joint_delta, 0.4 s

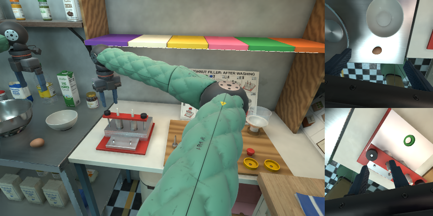R joints 95 12 -85 87 94 -96 17, 778 158 192, 0 0 -100, 85 -53 0, 43. L joints 96 71 -77 111 -82 107 -139, 674 459 269, 0 0 -100, 0 -100 0, 110. Torso joints 617. Base. Camera 202 -290 551, 83 28 -49, 32 -95 1

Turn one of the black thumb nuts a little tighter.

R478485493496480515414500 L501499500501500500501500 B500500500
